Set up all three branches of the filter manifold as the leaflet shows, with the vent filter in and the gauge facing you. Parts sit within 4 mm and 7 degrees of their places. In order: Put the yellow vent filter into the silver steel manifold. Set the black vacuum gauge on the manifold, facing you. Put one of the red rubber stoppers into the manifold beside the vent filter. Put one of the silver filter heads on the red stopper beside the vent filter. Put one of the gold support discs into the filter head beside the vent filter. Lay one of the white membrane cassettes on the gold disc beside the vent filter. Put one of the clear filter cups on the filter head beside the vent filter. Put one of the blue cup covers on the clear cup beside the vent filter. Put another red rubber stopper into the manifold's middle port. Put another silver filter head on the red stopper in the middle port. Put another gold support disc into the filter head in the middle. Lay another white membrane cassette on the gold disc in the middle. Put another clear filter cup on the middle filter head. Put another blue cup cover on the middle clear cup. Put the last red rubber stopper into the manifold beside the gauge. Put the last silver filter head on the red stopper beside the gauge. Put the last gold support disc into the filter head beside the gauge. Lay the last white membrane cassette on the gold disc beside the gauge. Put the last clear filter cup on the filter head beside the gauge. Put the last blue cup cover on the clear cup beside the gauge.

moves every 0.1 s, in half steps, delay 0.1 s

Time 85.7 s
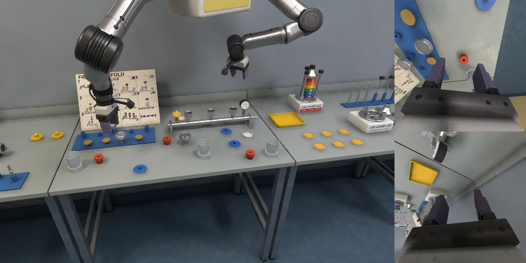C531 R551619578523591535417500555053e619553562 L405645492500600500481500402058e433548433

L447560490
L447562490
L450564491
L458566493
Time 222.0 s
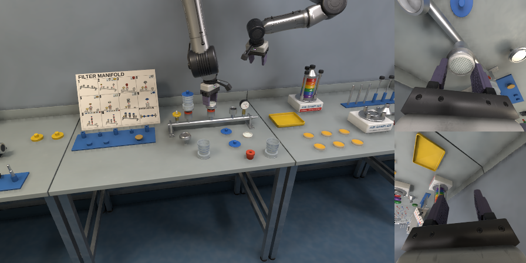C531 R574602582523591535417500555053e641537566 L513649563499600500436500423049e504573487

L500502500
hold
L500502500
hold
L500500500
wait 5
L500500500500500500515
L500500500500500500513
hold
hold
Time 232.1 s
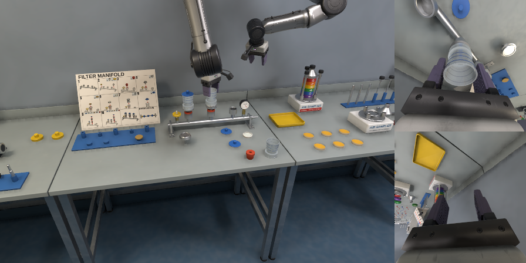C531 R574602582523591535417500555053e642537566 L514636562500600500436500423057e506571482

L500504500
L500506500
L500506500
L500504500
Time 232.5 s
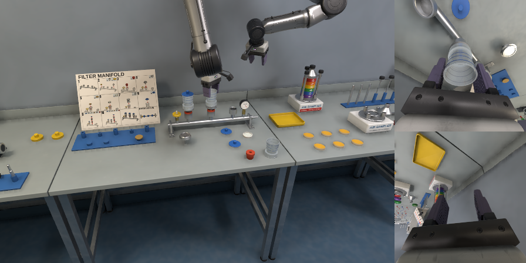C531 R574602582523591535417500555053e641537566 L514637561500600500436500423057e506571483

L498504501
L498504501
L500504500
L500504500
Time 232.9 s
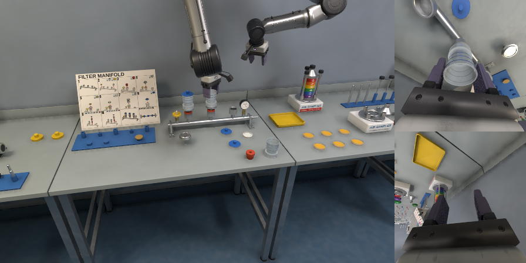C531 R574602582523591535417500555053e641537566 L514638562500600500436500423057e506571483

L500504500
L500504500
hold
L500502500
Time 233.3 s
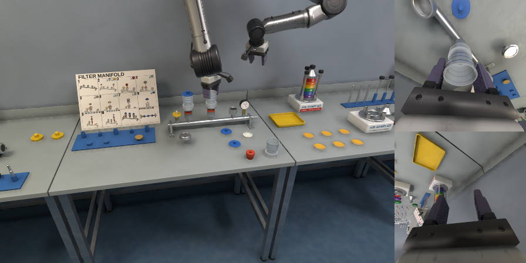C531 R574602582523591535417500555053e641537566 L514639562500600500436500423057e506571483

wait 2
L500502500
L500504500
hold
L500500500
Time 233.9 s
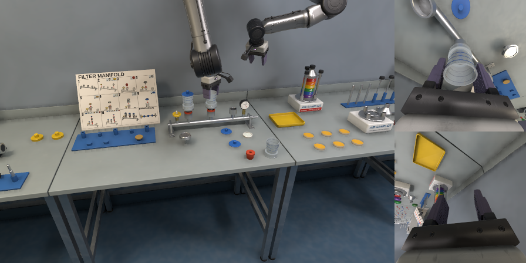C531 R574603582523591535417500555053e641537566 L514639562500600500436500423057e506571483

hold
hold
hold
hold
hold
L500500500500500500516
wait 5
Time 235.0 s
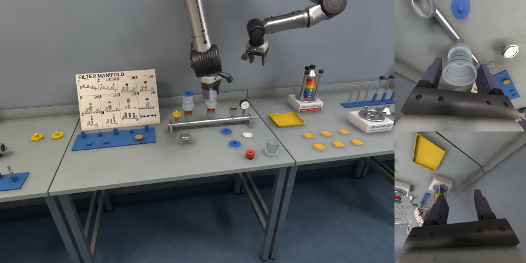C531 R574602582523591535417500555053e642537566 L514639562500600500436500423073e506571483

hold
hold
L500486500
L502474499
L506468494501504502500
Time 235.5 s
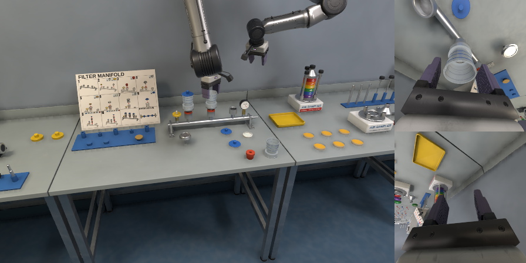C531 R574602582523591535417500555053e642537566 L514637562500600500436500423073e506571483

L510468489502506503500
L517472478505510504500
L528482466505518504500
L537496454506524506500
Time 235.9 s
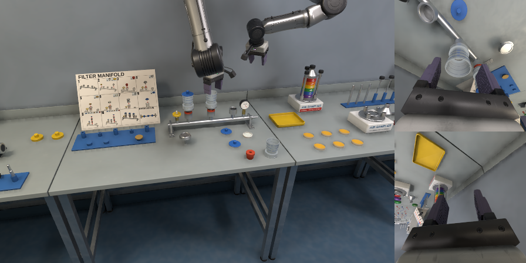C531 R574602582523591535417500555053e642537566 L517631558498600502431500428073e507569478

L545508451509526506500
L545520451509528506500
L541528456509530506464e482490471
L534540472509530506500
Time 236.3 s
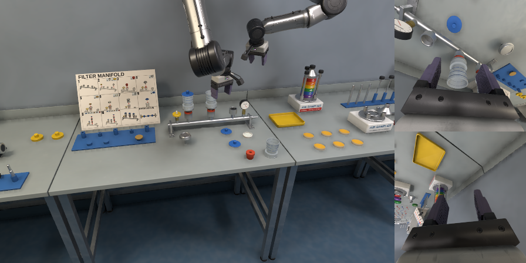C531 R574602582523591535417500555053e642537566 L527633548494599509418500443073e506565469

L528552485510528505500
L524560497512528504500
L520566502510528505500
L516570507509526504500
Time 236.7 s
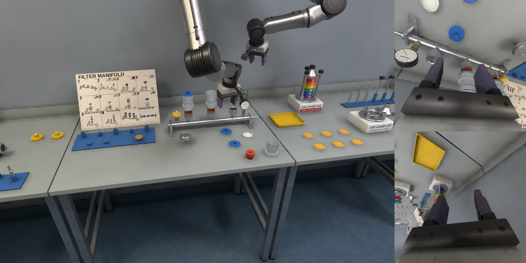C531 R574602582523591535417500555053e642537566 L533645545492598518407500463059e502566469

L513572510507520500500e488520542
L507574512504512500500
L501574513503506501500
L499572514
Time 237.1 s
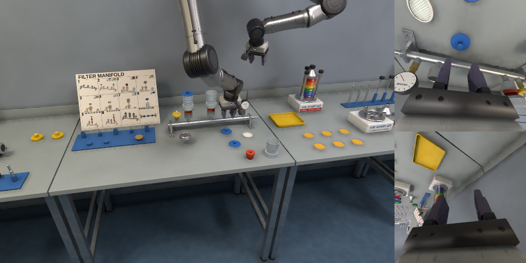C531 R574602582523591535417500555053e641537566 L535661547494597524403500475037e501570478

L497570514500502500500
L497558511
L498542504
L498530501
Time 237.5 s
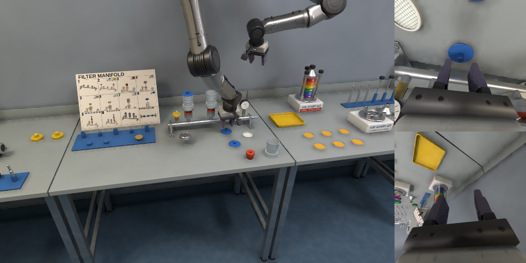C531 R574602582523591535417500555053e641537566 L535676550493597524403499476037e504573490

L500522500
L501516502
L500512500
L498510501
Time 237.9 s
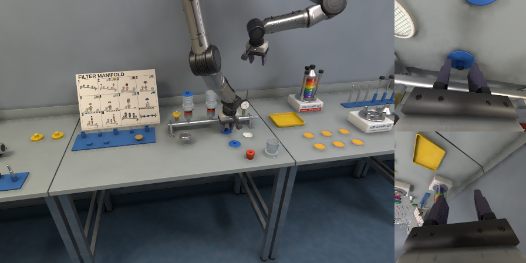C531 R574602582523591535417500555053e641537566 L535680550494597524403499476037e505574495

L500508500
hold
L500502500
hold
